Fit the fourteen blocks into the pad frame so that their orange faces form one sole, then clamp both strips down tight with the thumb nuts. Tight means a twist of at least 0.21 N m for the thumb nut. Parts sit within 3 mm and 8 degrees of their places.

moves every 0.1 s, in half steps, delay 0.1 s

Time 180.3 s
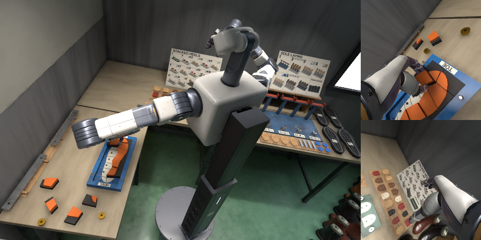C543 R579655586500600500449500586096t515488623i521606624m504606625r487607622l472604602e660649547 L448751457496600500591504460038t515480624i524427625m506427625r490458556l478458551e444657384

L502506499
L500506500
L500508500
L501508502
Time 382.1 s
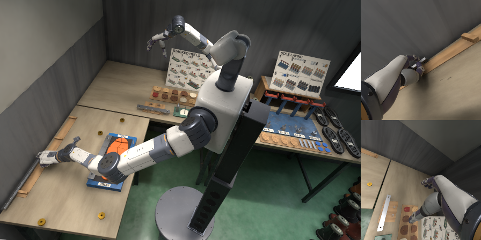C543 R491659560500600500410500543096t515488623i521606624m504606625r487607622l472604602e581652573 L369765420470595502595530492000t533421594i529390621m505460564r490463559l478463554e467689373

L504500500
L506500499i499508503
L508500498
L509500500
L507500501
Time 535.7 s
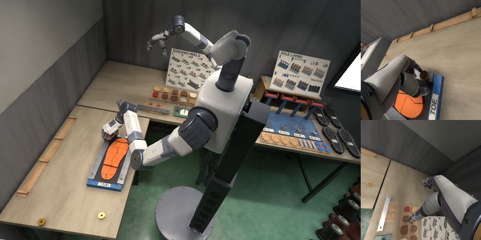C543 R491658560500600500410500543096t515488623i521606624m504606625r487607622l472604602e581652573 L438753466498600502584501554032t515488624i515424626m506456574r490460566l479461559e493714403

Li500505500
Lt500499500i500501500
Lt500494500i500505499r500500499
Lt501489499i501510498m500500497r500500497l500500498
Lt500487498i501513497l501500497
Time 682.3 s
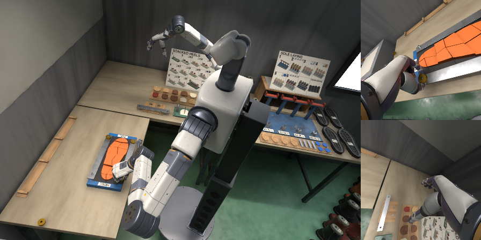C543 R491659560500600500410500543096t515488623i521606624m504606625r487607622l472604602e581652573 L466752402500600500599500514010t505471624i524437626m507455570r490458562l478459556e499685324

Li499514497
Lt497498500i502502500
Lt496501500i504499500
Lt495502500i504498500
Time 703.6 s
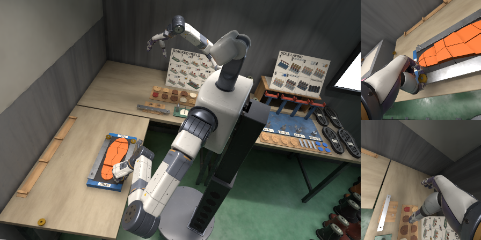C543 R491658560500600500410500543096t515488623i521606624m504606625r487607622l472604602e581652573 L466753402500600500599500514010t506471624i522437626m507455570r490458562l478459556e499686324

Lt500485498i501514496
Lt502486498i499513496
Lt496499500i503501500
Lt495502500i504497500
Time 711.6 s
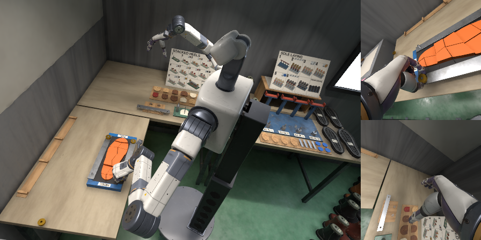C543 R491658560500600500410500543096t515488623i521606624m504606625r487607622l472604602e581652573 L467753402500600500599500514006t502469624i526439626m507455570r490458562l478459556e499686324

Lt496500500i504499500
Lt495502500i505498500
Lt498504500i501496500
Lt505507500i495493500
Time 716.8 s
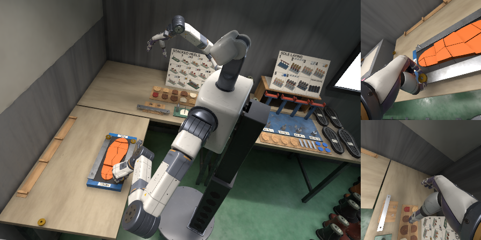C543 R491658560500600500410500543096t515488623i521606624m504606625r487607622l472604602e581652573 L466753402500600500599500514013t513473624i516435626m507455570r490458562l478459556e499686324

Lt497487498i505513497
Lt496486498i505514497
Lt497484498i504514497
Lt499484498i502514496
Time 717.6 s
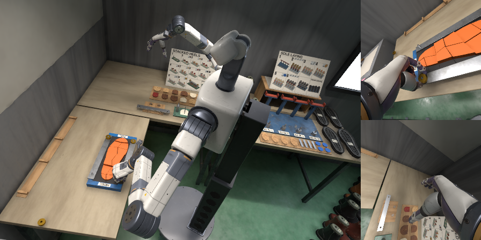C543 R491658560500600500410500543096t515488623i521606624m504606625r487607622l472604602e581652573 L467753402500600500599500514004t499467624i530441626m507455570r490458562l478459556e499686324

Lt497503500i502496500
Lt504506500i497493500
Lt511509500i489492500
Lt515508500i485493500
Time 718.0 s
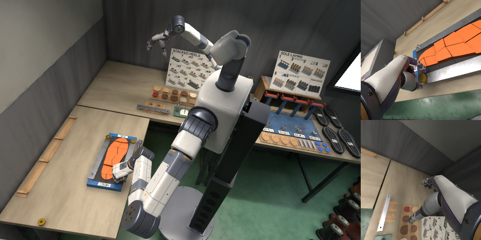C543 R491658560500600500410500543096t515488623i521606624m504606625r487607622l472604602e581652573 L466753402500600500599500514014t502473625i527434626m507455570r490458562l478459556e499686324

Lt513504500i488497500
Lt507497499i494504499
Lt503489498i499511498
Lt502486497i501514497
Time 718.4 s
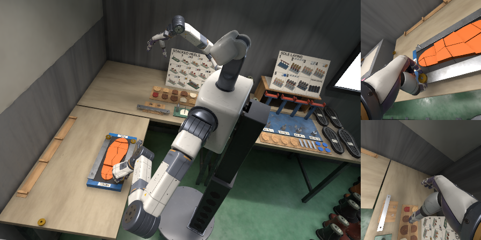C543 R491658560500600500410500543096t515488623i521606624m504606625r487607622l472604602e581652573 L466753402500600500599500514016t514475624i515433625m507455570r490458562l478459556e499686324

Lt499488497i502513497
Lt498488497
Lt497487498i503513497
Lt496486498i504513497
Lt496485498i505514497
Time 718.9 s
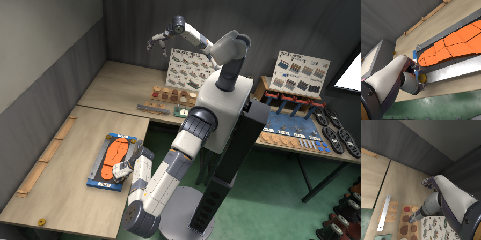C543 R491658560500600500410500543096t515488623i521606624m504606625r487607622l472604602e581652573 L466753402500600500599500514014t511473625i518434626m507455570r490458562l478459556e499686324

Lt497484497i505515496
Lt498484497i503515496
Lt500484498i501515496
hold
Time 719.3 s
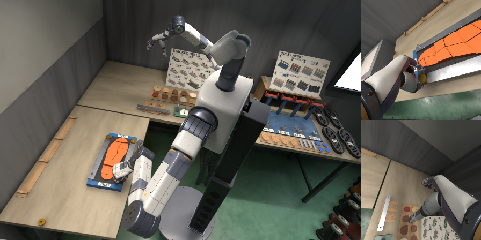C543 R491658560500600500410500543096t515488623i521606624m504606625r487607622l472604602e581652573 L466753402500600500599500514006t502468624i528440625m507455570r490458562l478459556e499686324

Lt497498500i503501500
Lt496502500i504498500
Lt496503500i503497500
Lt501505500i499495500
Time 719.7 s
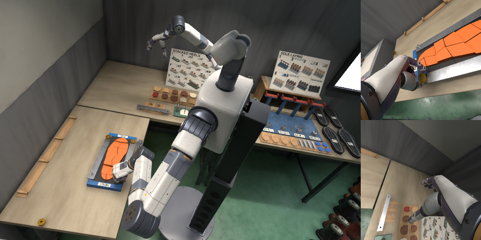C543 R491658560500600500410500543096t515488623i521606624m504606625r487607622l472604602e581652573 L466753402500600500599500514006t497469624i532439625m507455570r490458562l478459556e499686324

Lt508508500i492492500
Lt514509500i486492500
Lt514506500i486495500
Lt509500500i491501500
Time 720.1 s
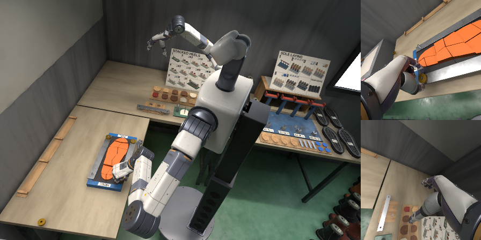C543 R491658560500600500410500543096t515488623i521606624m504606625r487607622l472604602e581652573 L466753402500600500599500514020t510477624i519430625m507455570r490458562l478459556e499686324

Lt505492499i497508499
Lt502486498i500514498
Lt499487497i502513497
Lt498489497
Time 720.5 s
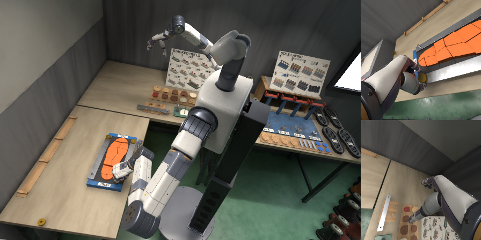C543 R491658560500600500410500543096t515488623i521606624m504606625r487607622l472604602e581652573 L466753402500600500599500514013t514473624i515435626m507455570r490458562l478459556e499686324

Lt497488497i503512497
Lt497488498i504512497
Lt497487498i505513497
Lt497486498i505514497
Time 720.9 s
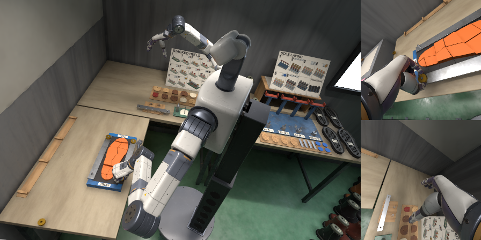C543 R491658560500600500410500543096t515488623i521606624m504606625r487607622l472604602e581652573 L466753402500600500599500514012t509472624i520436626m507455570r490458562l478459556e499686324

Lt498485498i504514497
Lt499485498i501514496
Lt501485498i499514496
Lt497498500i503502500
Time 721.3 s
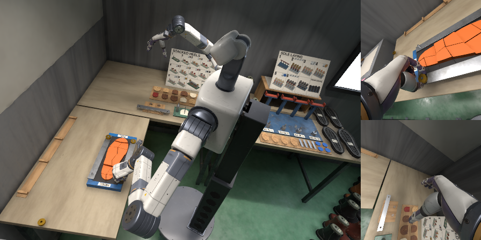C543 R491658560500600500410500543096t515488623i521606624m504606625r487607622l472604602e581652573 L467753402500600500599500514005t501467624i527440626m507455570r490458562l478459556e499686324

Lt496500500i504499500
Lt495502500i504498500
Lt498504500i501496500
Lt505507500i495493500
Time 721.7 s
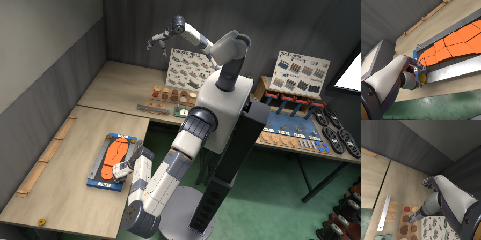C543 R491658560500600500410500543096t515488623i521606624m504606625r487607622l472604602e581652573 L466753402500600500599500514008t496469624i532439626m507455570r490458562l478459556e499686324

Lt513508500i489492500
Lt516507500i486493500
Lt511503499i489498499
Lt506495499i495505499
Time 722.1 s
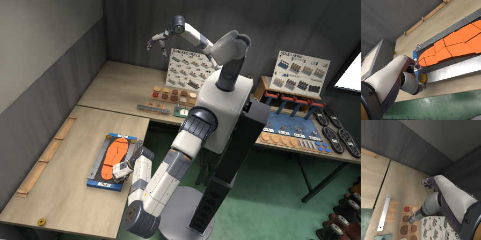C543 R491658560500600500410500543096t515488623i521606624m504606625r487607622l472604602e581652573 L466753402500600500599500514019t512477624i517430626m507455570r490458562l478459556e499686324

Lt502488498i499512498
Lt502486498i501514498
Lt499489498
Lt498489497i503512497
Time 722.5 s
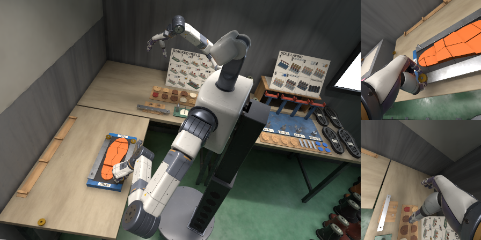C543 R491658560500600500410500543096t515488623i521606624m504606625r487607622l472604602e581652573 L466753402500600500599500514013t514473624i515435626m507455570r490458562l478459556e499686324

L500502500t497488497i504512496
Lt496487497i505513496
Lt496486498i504513497
Lt498485498i504513497
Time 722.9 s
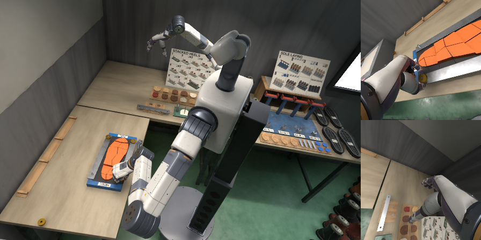C543 R491658560500600500410500543096t515488623i521606624m504606625r487607622l472604602e581652573 L466753402500600500599500514011t507472624i521436626m507455570r490458562l478459556e499686324

Lt499485498i503514496
Lt500485498i501514496
Lt502486498i498513496
Lt497499500i503500500
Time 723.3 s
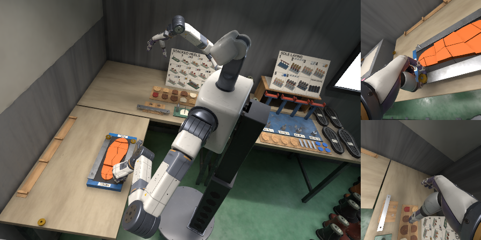C543 R491658560500600500410500543096t515488623i521606624m504606625r487607622l472604602e581652573 L467753402500600500599500514004t500467624i528441625m507455570r490458562l478459556e499686324

Lt495502500i504498500
Lt497503500i504497500
Lt502506500i498494500
Lt510508500i491492500
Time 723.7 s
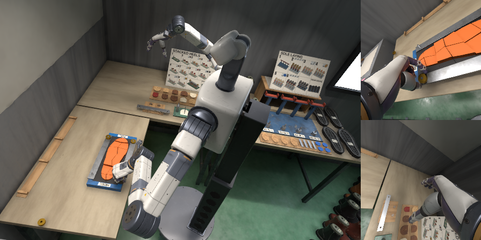C543 R491658560500600500410500543096t515488623i521606624m504606625r487607622l472604602e581652573 L466753402500600500599500514009t497470624i531437625m507455570r490458562l478459556e499686324

Lt515508500i486492500
Lt513505500i487496500
Lt508499500i493502500
Lt504491499i498510499
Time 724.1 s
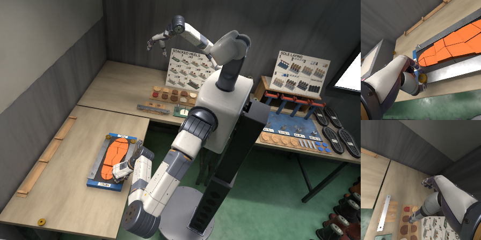C543 R491658560500600500410500543096t515488623i521606624m504606625r487607622l472604602e581652573 L466753402500600500599500514019t513477624i516431625m507455570r490458562l478459556e499686324

Lt502486498i500514498
Lt498488497i501513497
Li502512497
Lt498488497i504512496
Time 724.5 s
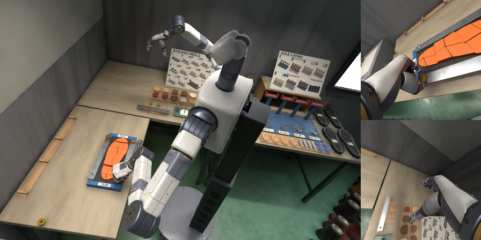C543 R491658560500600500410500543096t515488623i521606624m504606625r487607622l472604602e581652573 L466753402500600500599500514013t513473624i515435626m507455570r490458562l478459556e499686324

Lt497488497i505512496
Lt496486498i505513497
Lt497485498i504513497
Lt498484498i503514497
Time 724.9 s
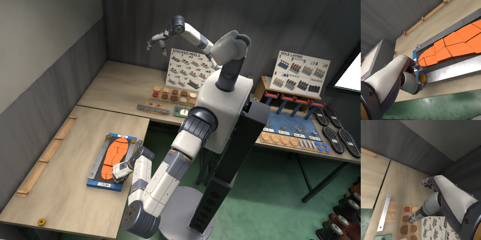C543 R491658560500600500410500543096t515488623i521606624m504606625r487607622l472604602e581652573 L466753402500600500599500514011t507472624i522436626m507455570r490458562l478459556e499686324

Lt499484498i501514496
Li499514496
Lt497498500i503502500
Lt495501500i504499500
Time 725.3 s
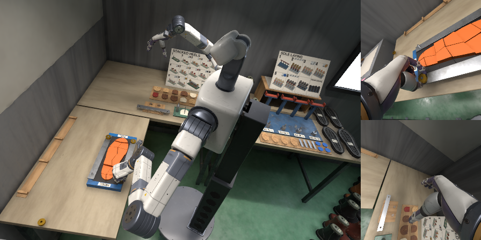C543 R491658560500600500410500543096t515488623i521606624m504606625r487607622l472604602e581652573 L466753402500600500599500514005t500467624i529441626m507455570r490458562l478459556e499686324

Lt495502500i504498500
Lt500504500i501495500
Lt507507500i493492500
Lt514508500i487492500
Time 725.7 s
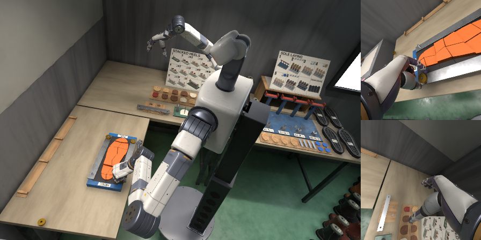C543 R491658560500600500410500543096t515488623i521606624m504606625r487607622l472604602e581652573 L466753402500600500599500514011t499471625i530435626m507455570r490458562l478459556e499686324

Lt515507500i485494500
Lt511501499i491500499
Lt505494499i496507499
Lt502488498i500513498
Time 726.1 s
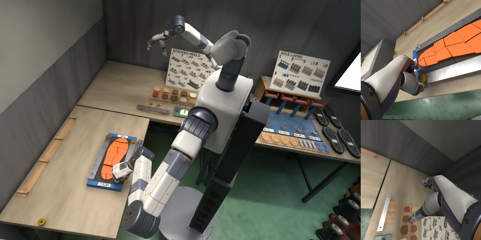C543 R491658560500600500410500543096t515488623i521606624m504606625r487607622l472604602e581652573 L466753402500600500599500514016t514475624i516433625m507455570r490458562l478459556e499686324

Lt501487498i501513498
Lt498488497i502512497
Lt498488497i503512497
Lt497488497i504512496
Lt496487497i504513496
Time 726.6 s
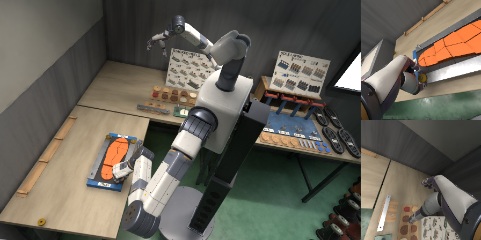C543 R491658560500600500410500543096t515488623i521606624m504606625r487607622l472604602e581652573 L466753402500600500599500514013t512473624i517435626m507455570r490458562l478459556e499686324

Lt496486498i504513497
Lt497484498i504514497
Lt498484498i503514497
Lt500484498i501514496
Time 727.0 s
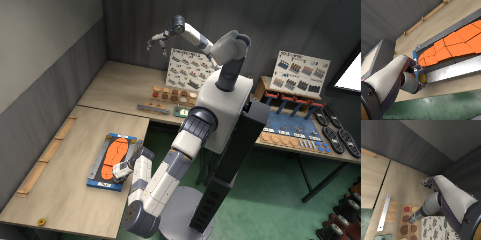C543 R491658560500600500410500543096t515488623i521606624m504606625r487607622l472604602e581652573 L467753402500600500599500514009t504471624i525438626m507455570r490458562l478459556e499686324

Lt502485498i498514496
Lt496499500i503500500
Lt495502500i504497500
Lt498503500i503496500
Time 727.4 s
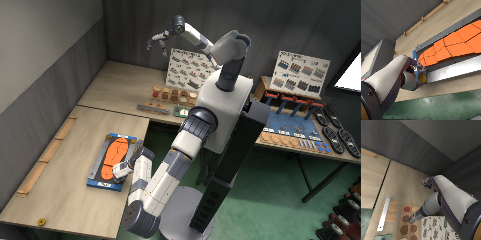C543 R491658560500600500410500543096t515488623i521606624m504606625r487607622l472604602e581652573 L467753402500600500599500514005t498468624i530441626m507455570r490458562l478459556e499686324

Lt504506500i497493500
Lt511508500i489492500
Lt515508500i485493500
Lt512504500i488497500
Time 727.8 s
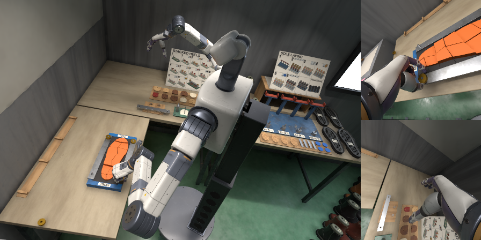C543 R491658560500600500410500543096t515488623i521606624m504606625r487607622l472604602e581652573 L466753402500600500599500514016t504474625i524432626m507455570r490458562l478459556e499686324

Lt507497499i494504499
Lt504490498i499511498
Lt502486497i501514497
Lt499487498i502513498
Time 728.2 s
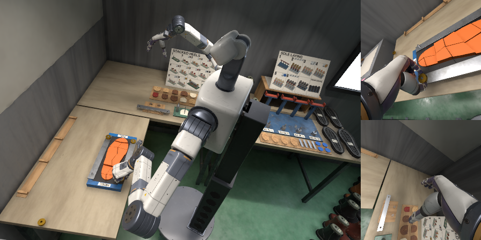C543 R491658560500600500410500543096t515488623i521606624m504606625r487607622l472604602e581652573 L466753402500600500599500514016t514475624i515433625m507455570r490458562l478459556e499686324

Lt498488497
Lt497487497i503513497
Lt497486497i504513496
Lt496485497i505514496
Li505514496
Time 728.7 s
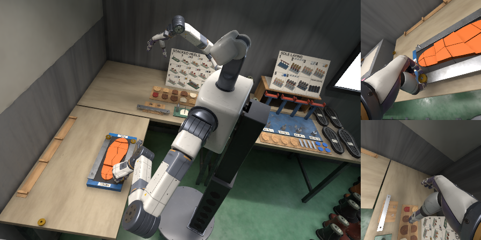C543 R491658560500600500410500543096t515488623i521606624m504606625r487607622l472604602e581652573 L466753402500600500599500514013t510473624i519435626m507455570r490458562l478459556e499686324

Lt498483498i503515497
Lt500484498i501515496
Lt501485498i499514496
Lt497498500i503502500
